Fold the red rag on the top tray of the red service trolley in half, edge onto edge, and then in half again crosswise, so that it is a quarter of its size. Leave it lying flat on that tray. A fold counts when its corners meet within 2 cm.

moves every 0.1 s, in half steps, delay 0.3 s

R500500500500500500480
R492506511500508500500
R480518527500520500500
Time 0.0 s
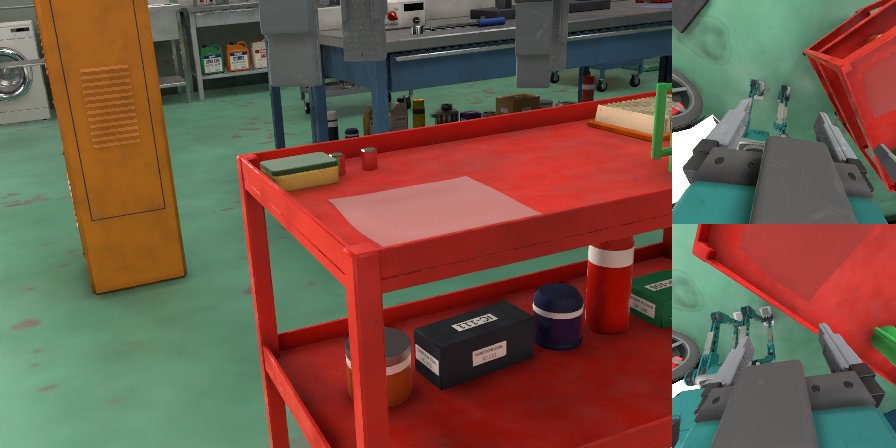C519 R549523421500600500540500592094e623467427 L501511362500600500540500592094e490466290

R472526537500528500500
R467528540500532500500
R467526540500532500500
R469526541500532500500
R469526541502532502500
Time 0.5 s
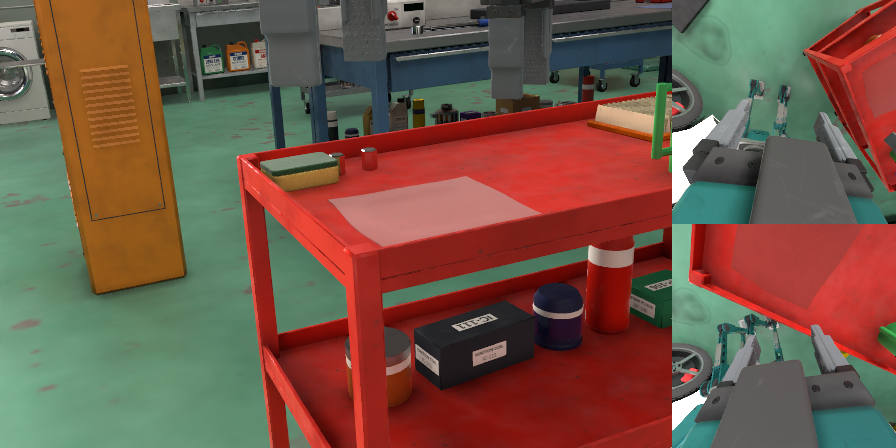C519 R545527427500600500554500584074e619465427 L501511362500600500540500592094e490466290

R467528540502532502500
R467526540500532500500
R469526541500532500500
R469528541500532502500
R467528540500532502500
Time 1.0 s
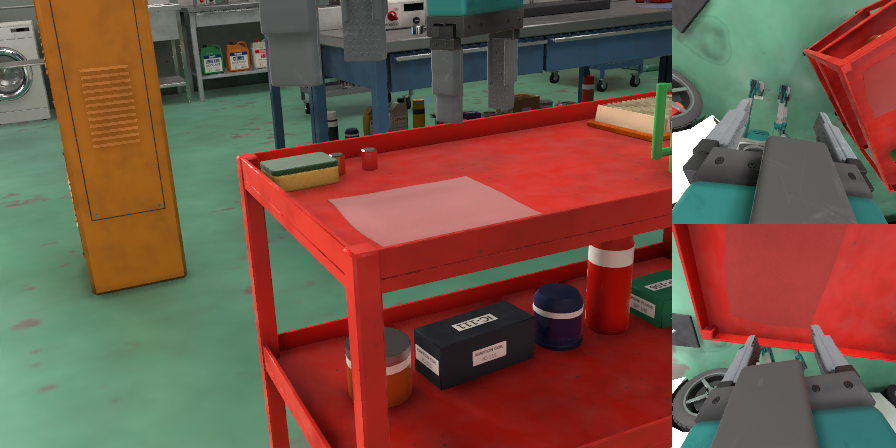C519 R536535439500600500578500563074e607462429 L501511362500600500540500592094e490466290

R470524537502530500500
R475520532502526500500
R483514521500516502500
R494506509500506502500
R500500502
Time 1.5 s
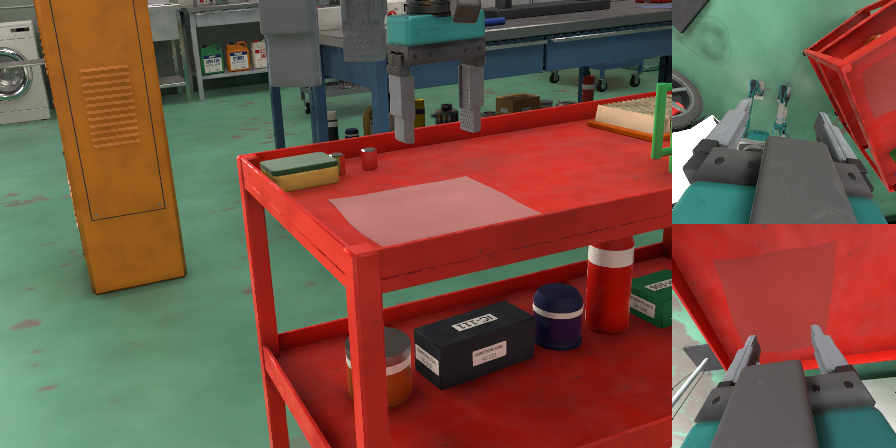C519 R527542450501600500593499537074e594462430 L501511362500600500540500592094e490466290

hold
hold
R500514500
R500536500
R500552500
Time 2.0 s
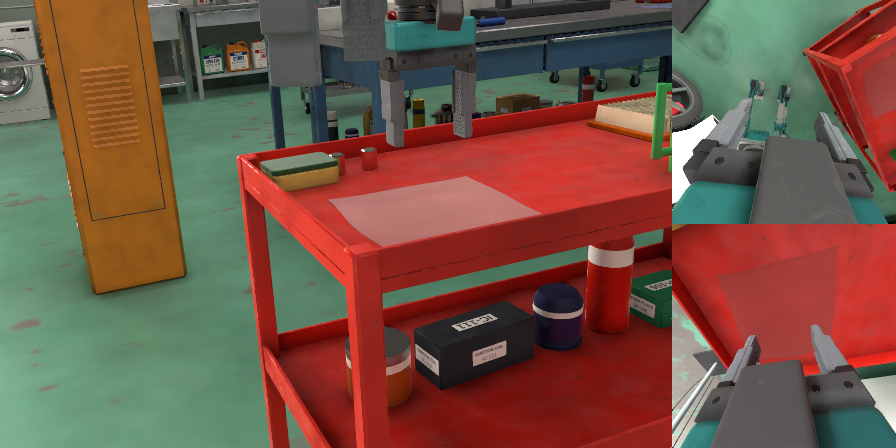C519 R526543452500600500595500532074e591463430 L501511362500600500540500592094e490466290

R500556500
R500552498
R500544498
R502536500
R500528500
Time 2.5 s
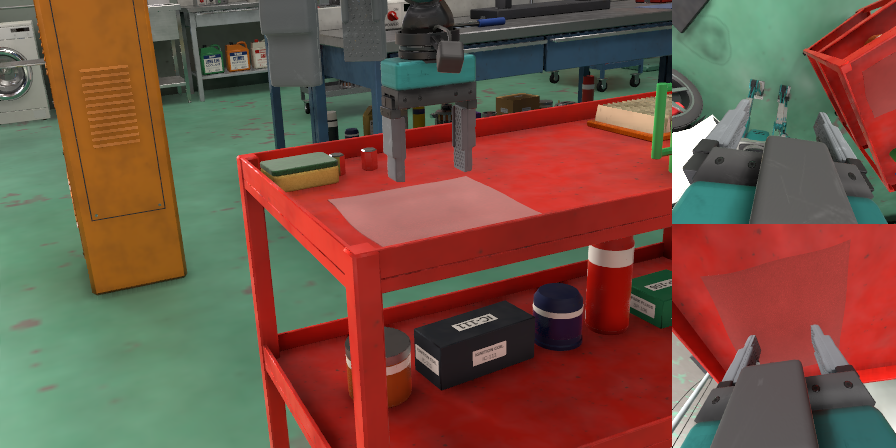C519 R526555452500600500595500532074e589467431 L501511362500600500540500592094e490466290

R500516500
R500506500
hold
hold
R500500500
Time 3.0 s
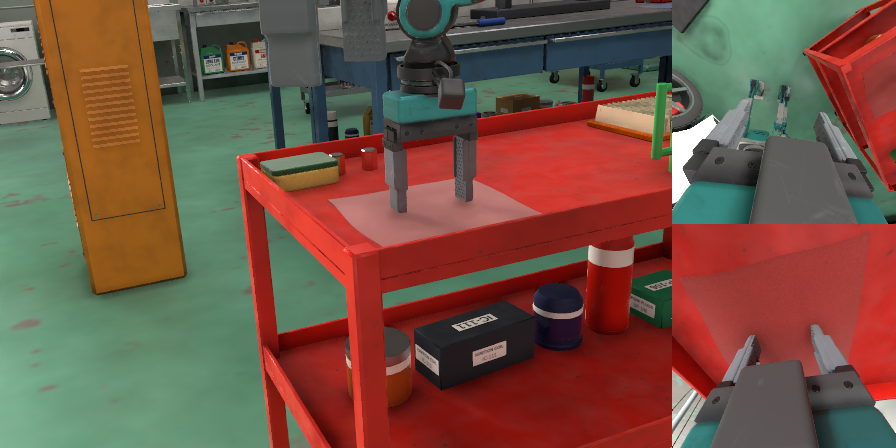C519 R526563451500600500595500532074e586470432 L501511362500600500540500592094e490466290

R500502500
R500506500
R500508500
R500508500
R500510500
hold
R500508500
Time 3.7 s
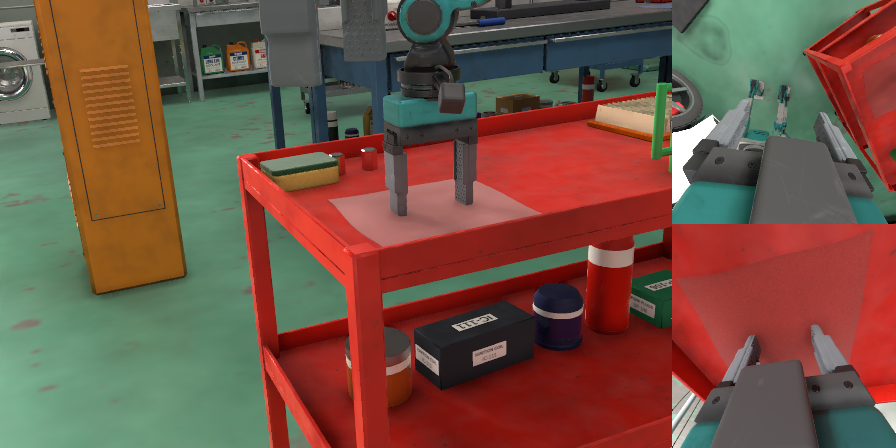C519 R526564451500600500595500532074e586471432 L501510362500600500540500592094e490466290

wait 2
R500508500500500500490
R500508500500500500490
R500508500500500500490
R502508500500500500490
R502508500500500500490
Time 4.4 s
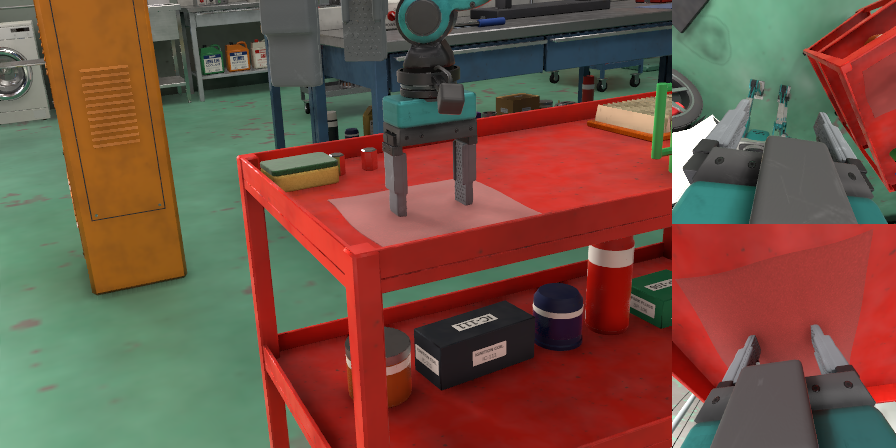C519 R526564451500600500595500532071e585471432 L501511362500600500540500592094e490466290

R502508500498500500490
R502508498498500500490
R502508498500500500490
R502508500500500500490
R502508500500500500490
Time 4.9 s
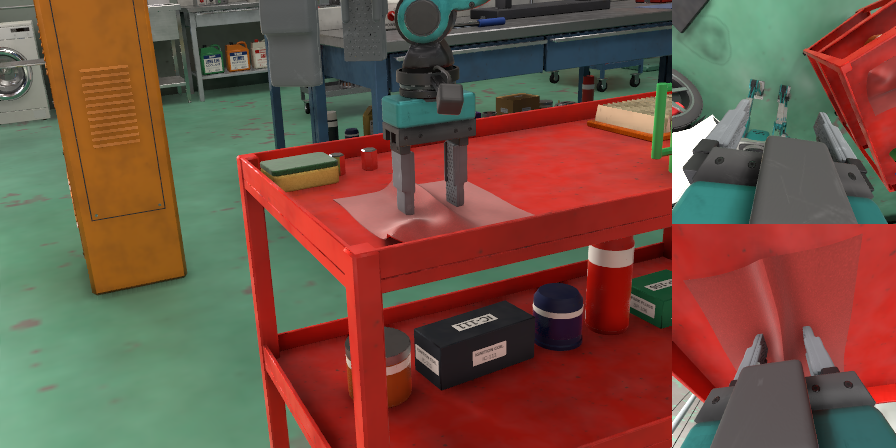C519 R526564452500600500595500532053e585471432 L501510362500600500540500592094e490466290

R502508500500500500496
hold
hold
hold
R500494500
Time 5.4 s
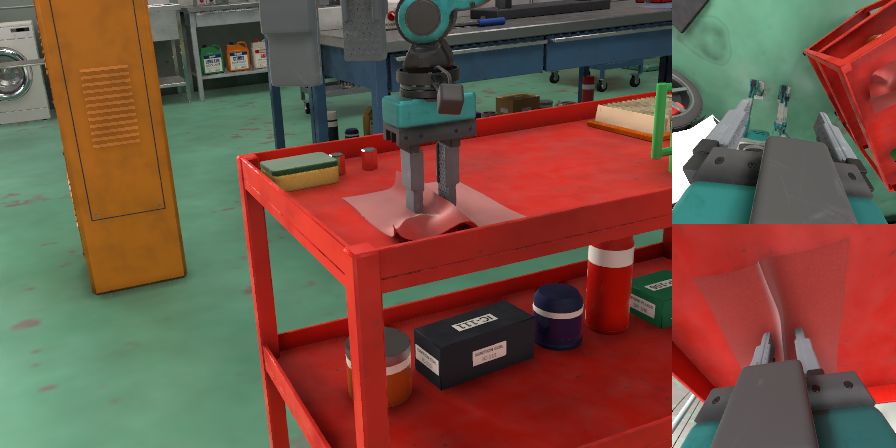C519 R526564452500600500595500532031e585471432 L501510362500600500540500592094e490466290

R500490500500500500490
R500492498500498500469
hold
hold
hold
hold
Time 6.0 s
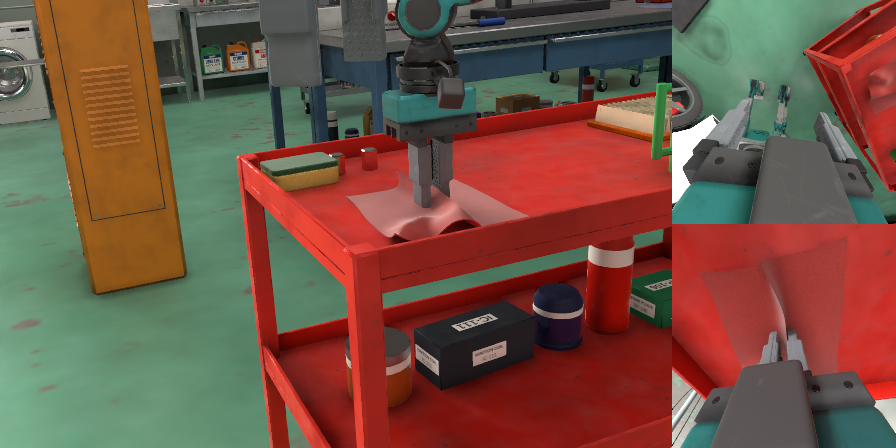C519 R526562451500600500594500533009e586470432 L501510362500600500540500592094e490466290

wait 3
R500498500
R500496500
R500484500500500502500
R500468500497500504500
R500450500497500504500
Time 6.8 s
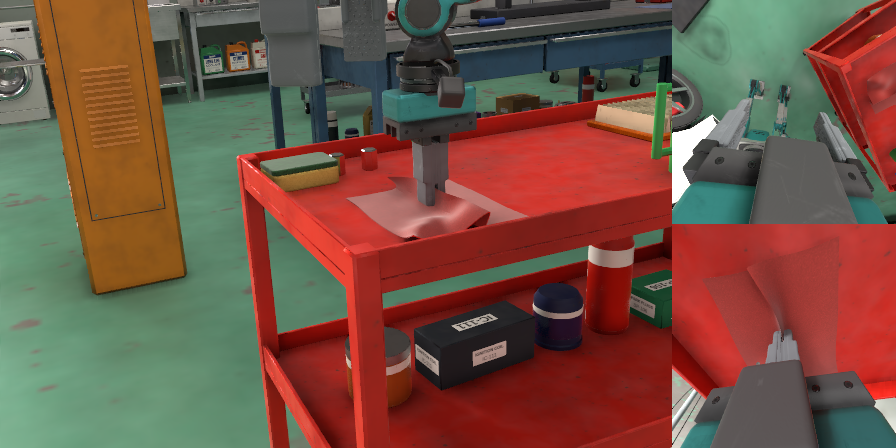C519 R526562451500600500594500533002e586470432 L501511362500600500540500592094e490466290

R498440502499500504500
R492438500
R484442499
R470454498
R462470498
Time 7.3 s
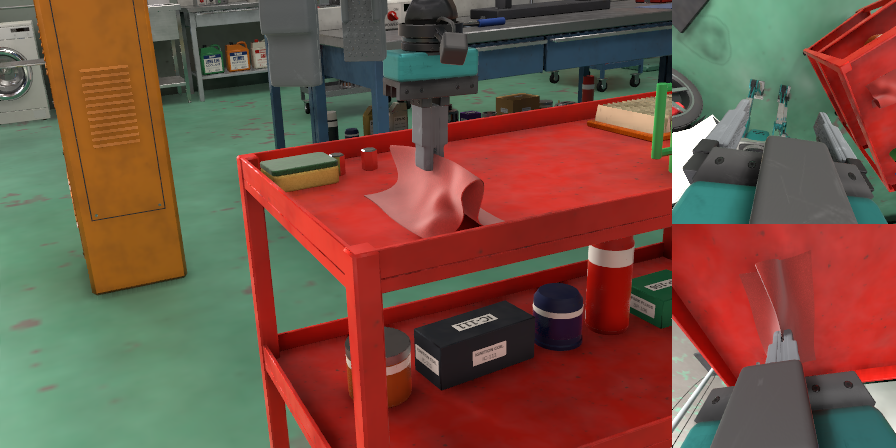C519 R525550452497600499594503533002e591467432 L501511362500600500540500592094e490466290

R464482499
R472490498500500502500
R482494498
hold
hold
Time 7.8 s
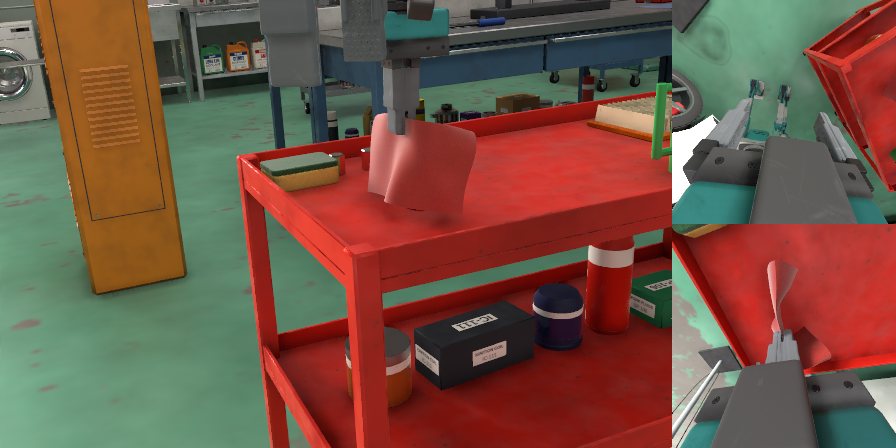C519 R517540451497600499594503533002e586463429 L501511362500600500540500592094e490466290

hold
hold
hold
hold
hold
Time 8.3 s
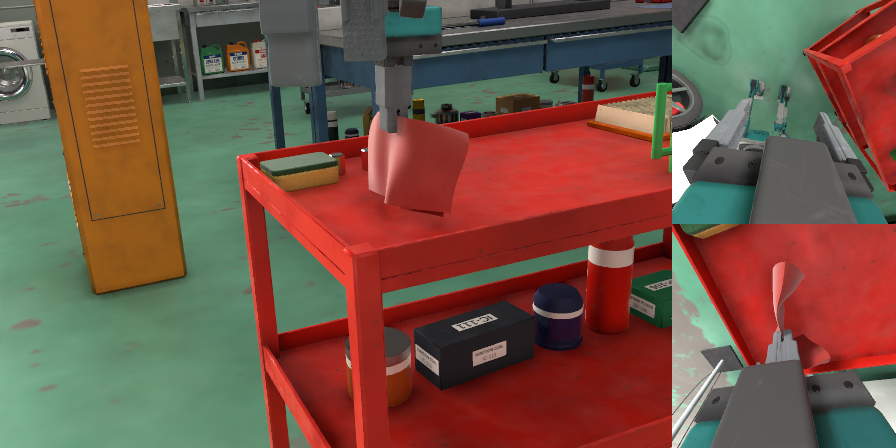C519 R515540451496600499594504533002e584463429 L501511362500600500540500592094e490466290

hold
hold
hold
hold
hold
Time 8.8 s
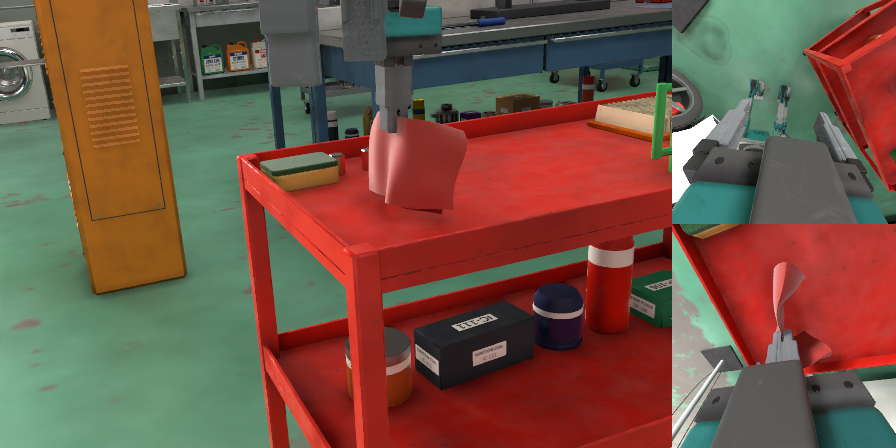C519 R515540451496600499594504533002e584463429 L501511362500600500540500592094e490466290

hold
hold
hold
hold
hold
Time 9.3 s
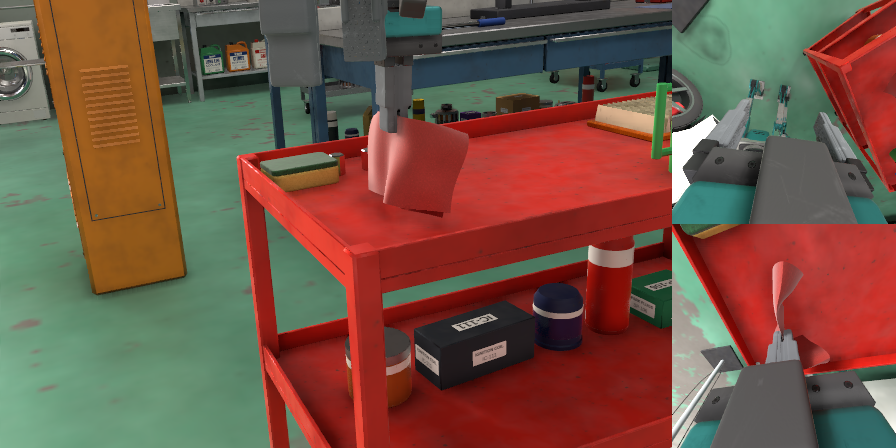C519 R515540451496600499594504533002e584463429 L501511362500600500540500592094e490466290

hold
hold
hold
hold
hold
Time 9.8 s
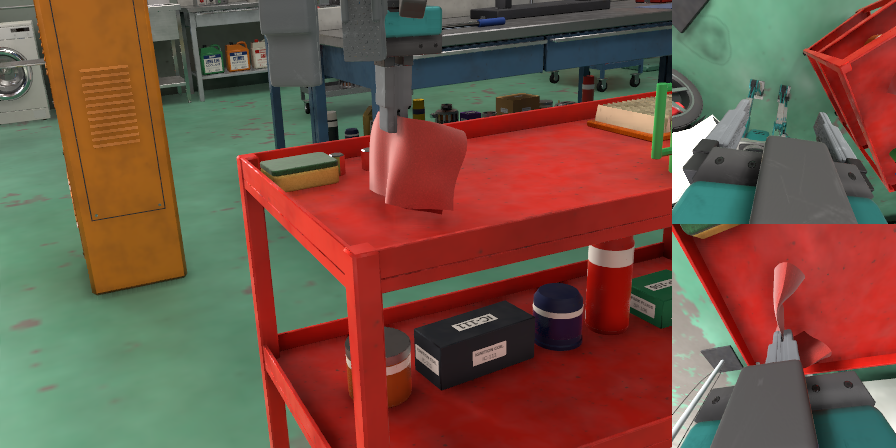C519 R515540451496600499594504533002e584463429 L501511362500600500540500592094e490466290

hold
hold
hold
hold
hold
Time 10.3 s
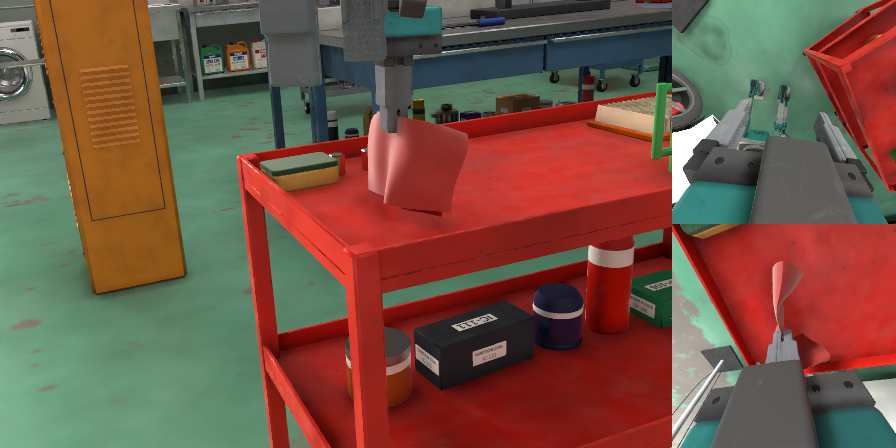C519 R515540451496600499594504533002e584463429 L501511362500600500540500592094e490466290

hold
hold
hold
hold
R512506509504512499500
R523512517508522500500
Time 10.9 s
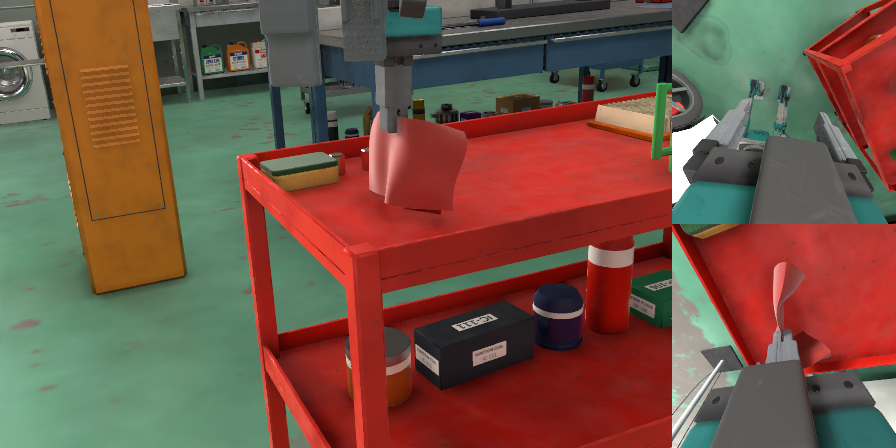C519 R515540451496600499594504533002e584463429 L501511362500600500540500592094e490466290

R525514517508522500500
R522510513506520499500
R513506507
hold
R500500500500502500500
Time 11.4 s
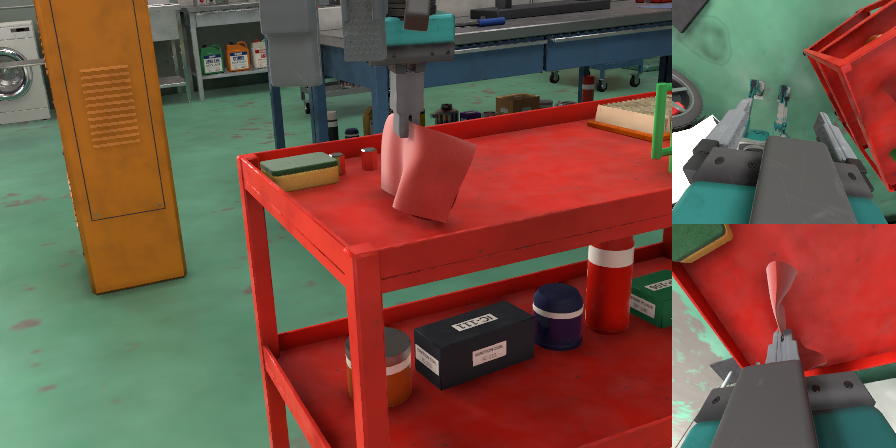C519 R520542454497600504598502519002e587462429 L501511362500600500540500592094e490466290

hold
hold
hold
hold
hold
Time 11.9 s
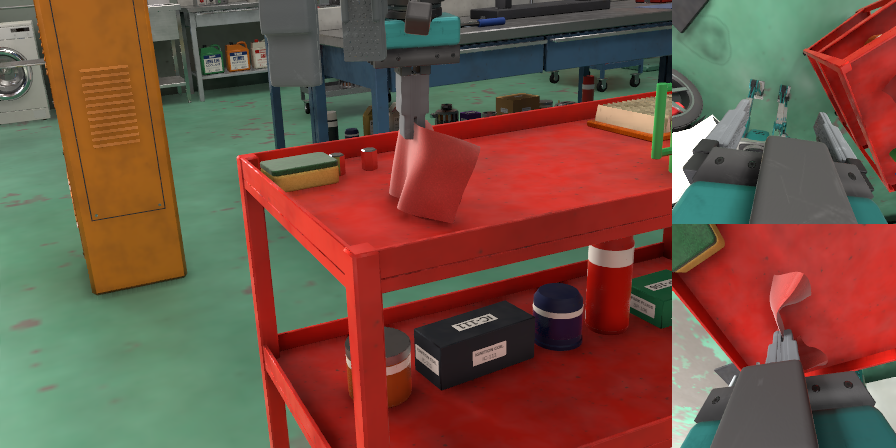C519 R521543455497600505599502516002e588462429 L501511362500600500540500592094e490466290

hold
hold
hold
hold
hold
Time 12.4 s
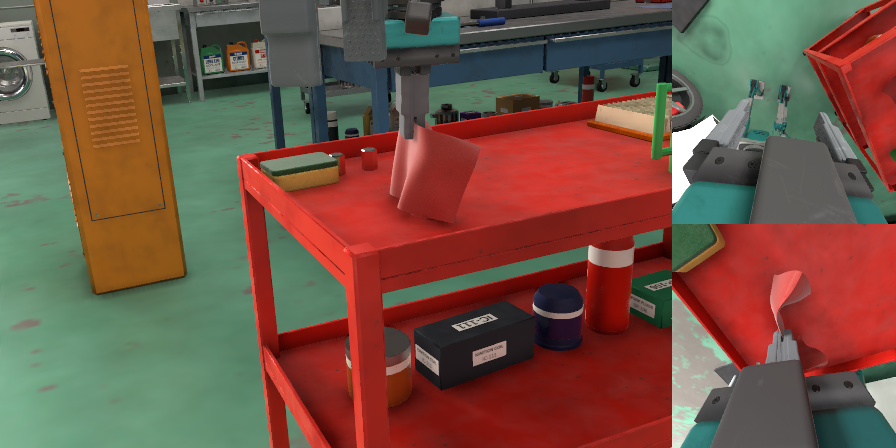C519 R521543455497600505599502516002e588462429 L501511362500600500540500592094e490466290

hold
hold
hold
hold
hold
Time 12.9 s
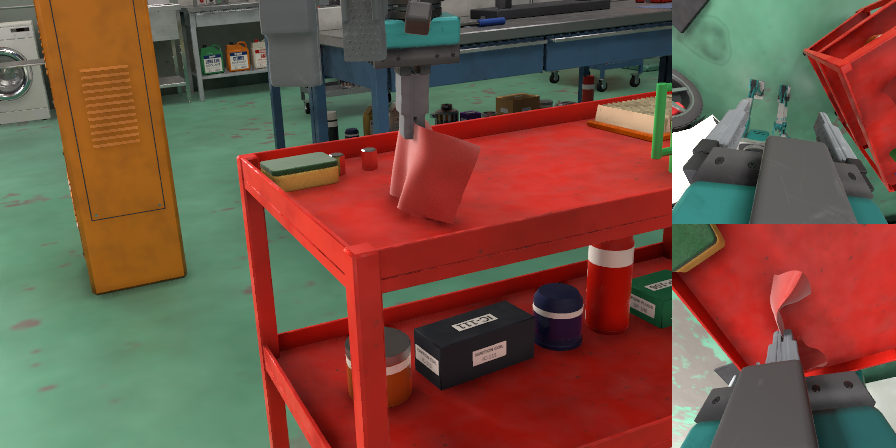C519 R521543455497600505599502516002e588462429 L501511362500600500540500592094e490466290

hold
R519508506498494500500
R536514514496490499500
R542516515494492501500
R538514514496492501500
R532510511498494502500
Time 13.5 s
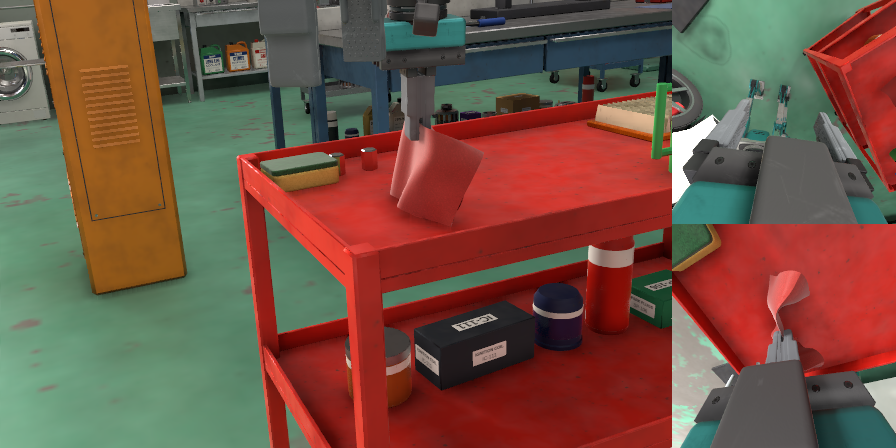C519 R524544455497600504598502519002e589463429 L501511362500600500540500592094e490466290

R525508507498496500500
R513506505
hold
hold
hold
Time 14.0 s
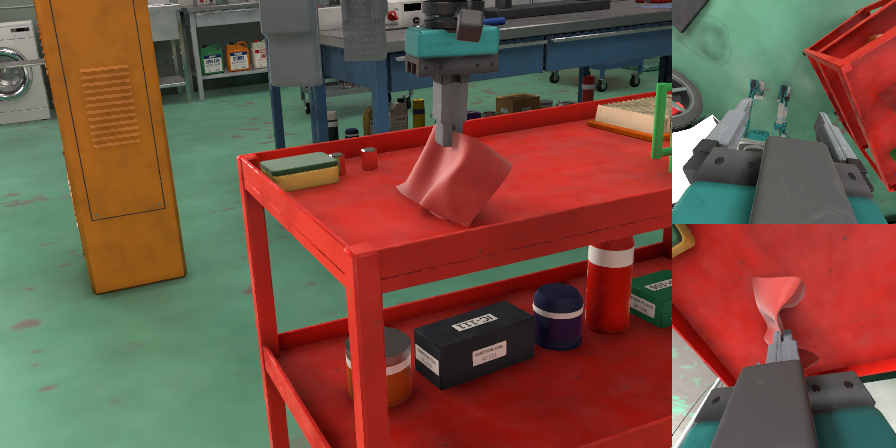C519 R532547458496600501597503524002e599467432 L501511362500600500540500592094e490466290

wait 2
R516504503497498505500
R532510505496496509500
R534514503496496511500e552524505
R530512504496498509500e547524501
R526508503497498505500
R520508502497498505500
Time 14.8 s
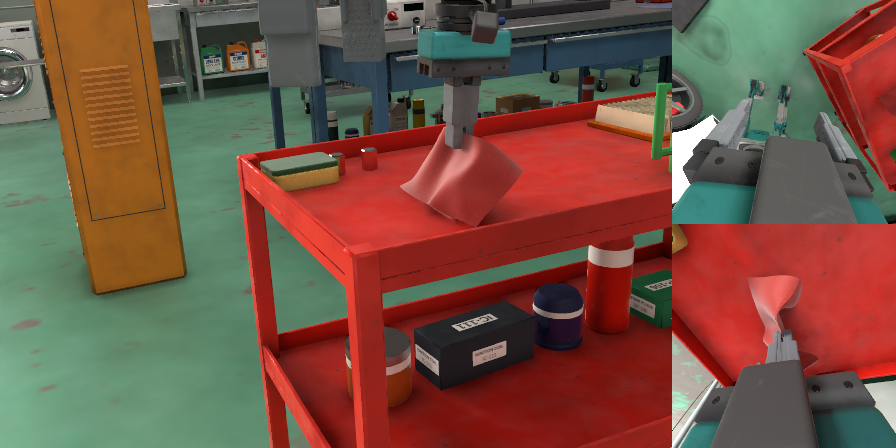C519 R536548459493600499596507526002e605470433 L501511362500600500540500592094e490466290

R510504500497498504500
hold
hold
hold
hold
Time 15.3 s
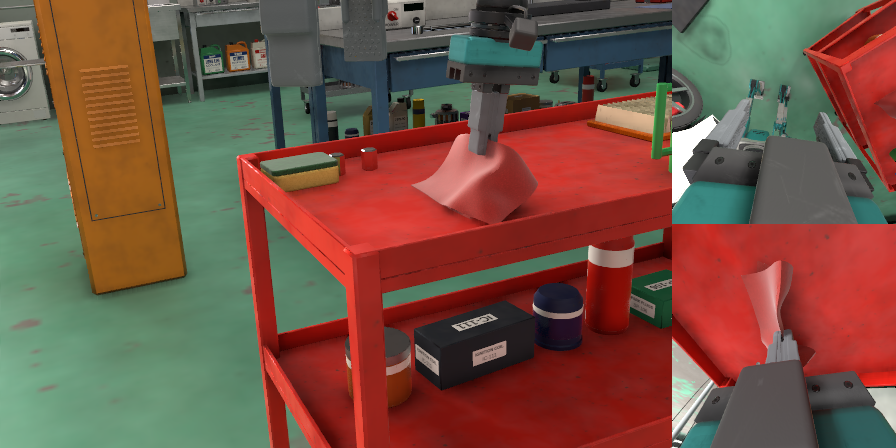C519 R542550460486599496595514528002e614476433 L501511362500600500540500592094e490466290

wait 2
R510508510498500510500
R520516521494498521500
R520520521491498525500e546544495
R517518516494498521500e528506492
R516512513496498518500
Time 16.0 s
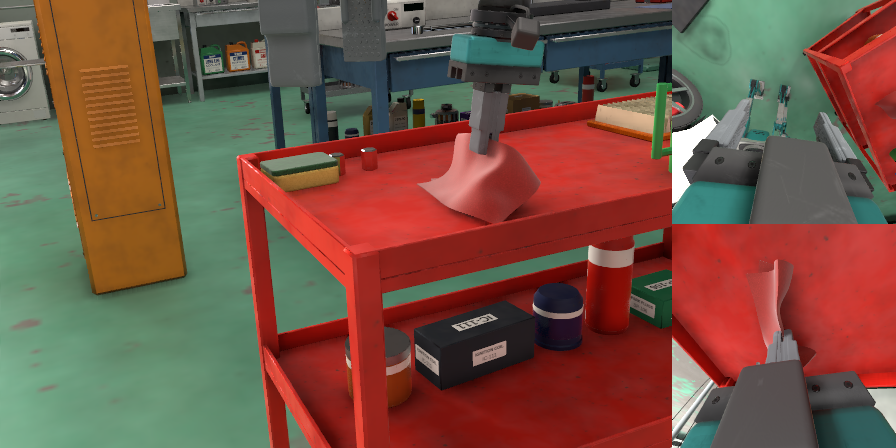C519 R543551461484599495595517527002e617478433 L501511362500600500540500592094e490466290

R514510513497500514500
R508506510498500508500
hold
hold
hold
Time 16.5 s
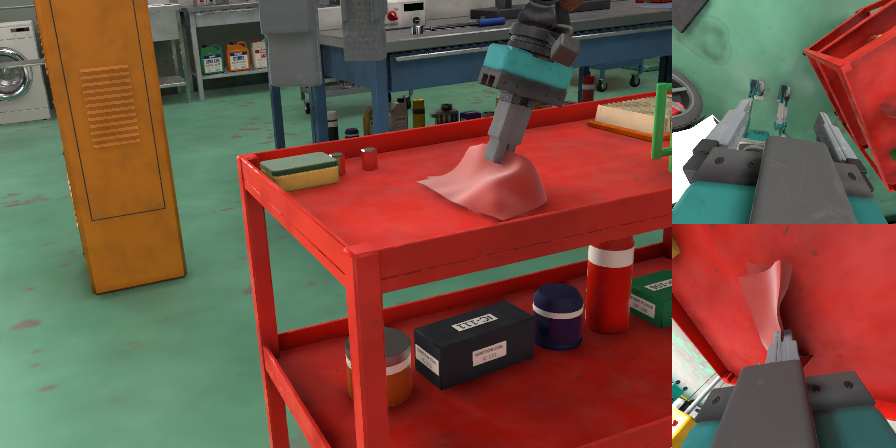C519 R548555465465593489589536527002e625483431 L501511362500600500540500592094e490466290

R507512507493498513500
R513524515490496527500
R513526517490496531500
R511520515493496525500
R506510509497498514500
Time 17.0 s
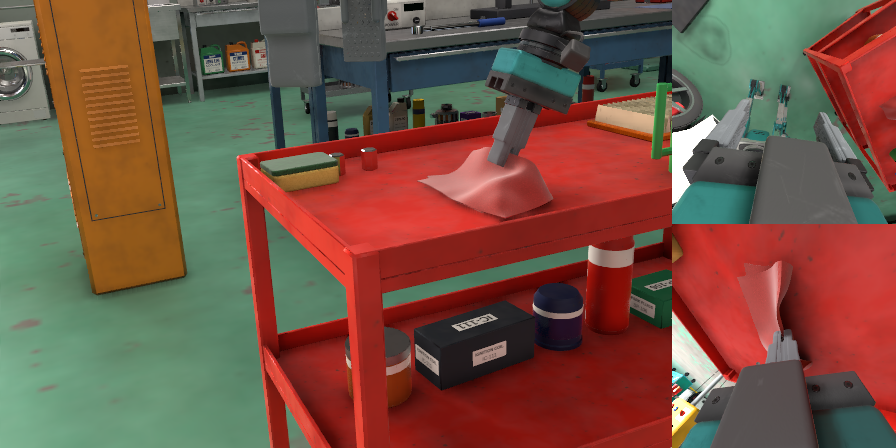C519 R549557467458590486585544527002e626483431 L501511362500600500540500592094e490466290

hold
hold
hold
R491486492503502484500
R482470486508504471500
R477462483511504466500
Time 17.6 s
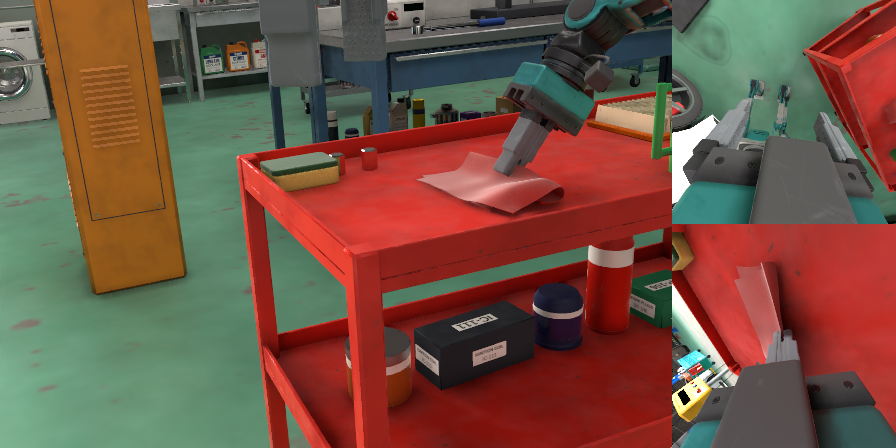C519 R551561469446582481577558527002e627486431 L501511362500600500540500592094e490466290

R477464483511504466500
R479466485510504469500
R480468488509506475500e472616515
R481466492509508477500
R474460488511506476500
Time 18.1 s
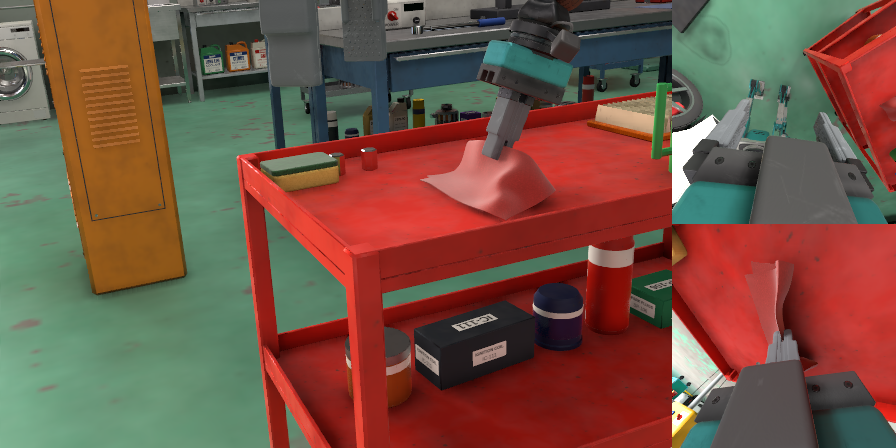C519 R546553466467594489589535528002e625487432 L501511362500600500540500592094e490466290

R469456481512506474500
R464452478508506479500e420514510
R460456475505506487500e437488509
R454470474504504493500e448486506
R446484473e448488504
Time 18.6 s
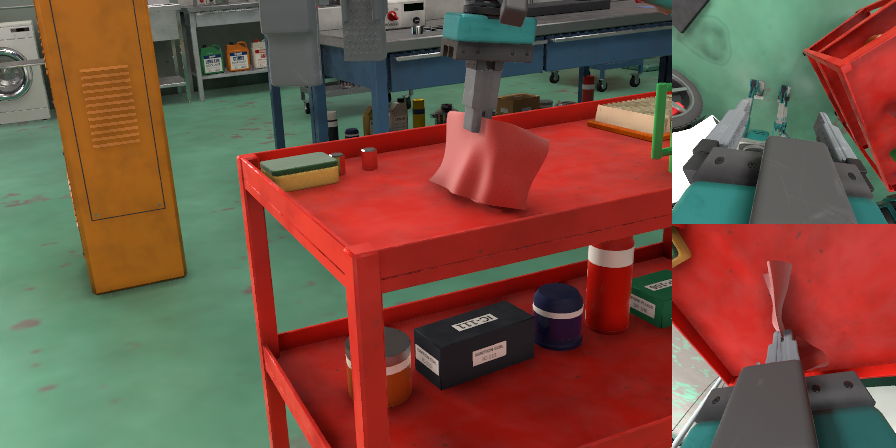C519 R540543462490599499597510524002e610513435 L501510362500600500540500592094e490466290

R444494472e457490501
R448498473e461490500
R455500479e469486500
R466500485e478488499
R484500490e488494500
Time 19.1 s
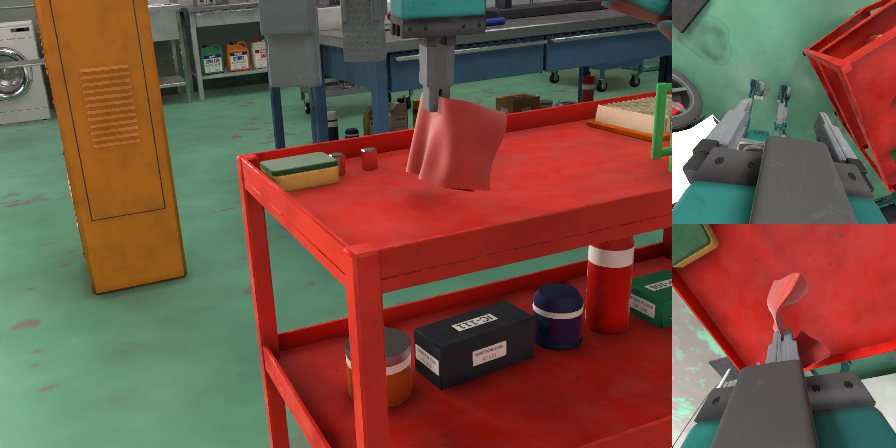C519 R527536455497600502598502521002e594510437 L501511362500600500540500592094e490466290

Re500498500
hold
hold
hold
hold
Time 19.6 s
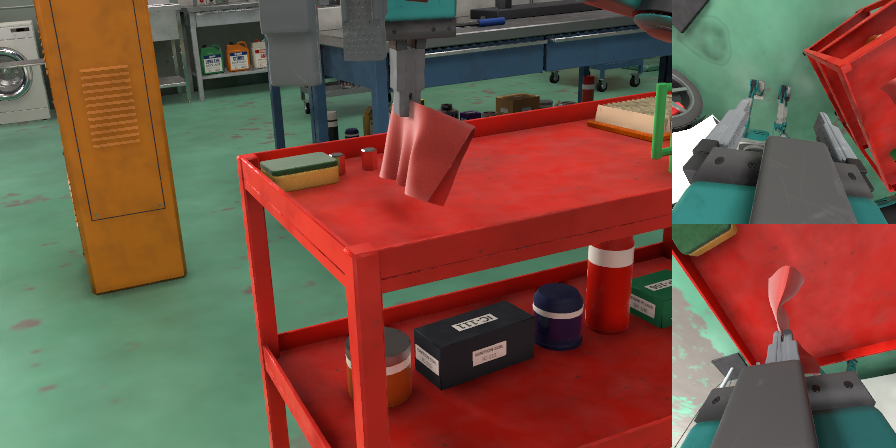C519 R519536451497600502598503521002e589507437 L501510362500600500540500592094e490466290

hold
hold
hold
hold
hold
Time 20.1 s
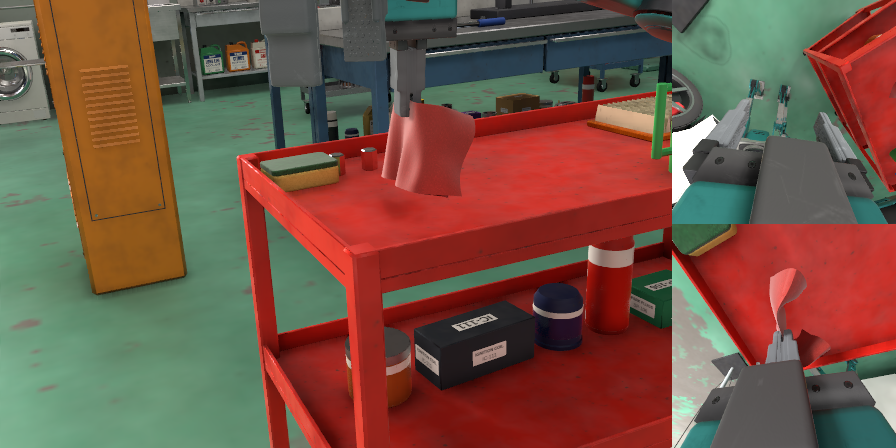C519 R519536451496600502598503521002e589507437 L501511362500600500540500592094e490466290

hold
hold
hold
hold
hold
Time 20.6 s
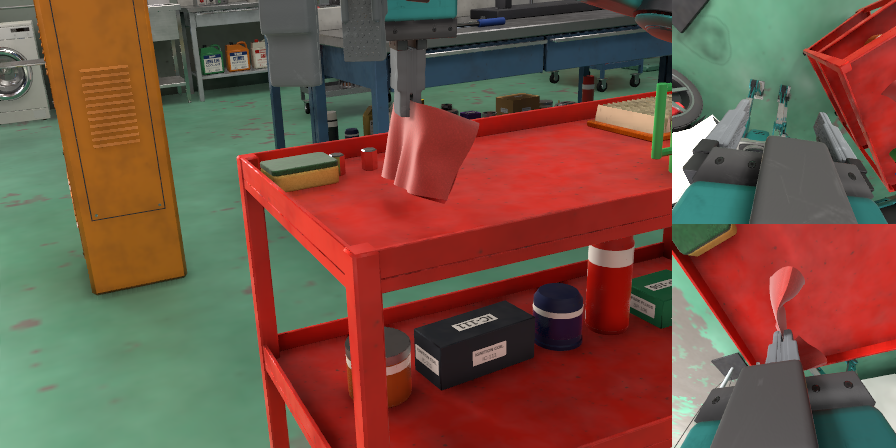C519 R519536451496600502598503521002e589507437 L501511362500600500540500592094e490466290

hold
hold
hold
hold
hold
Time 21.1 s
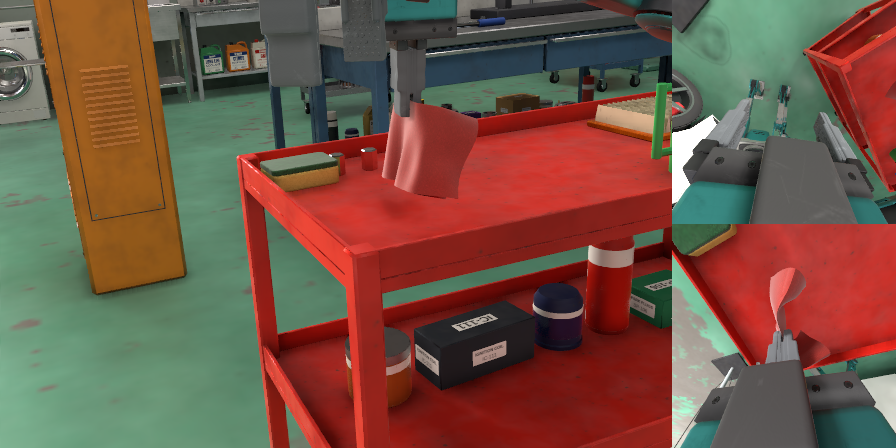C519 R519536451496600502598503521002e589507437 L501511362500600500540500592094e490466290

hold
hold
hold
hold
hold
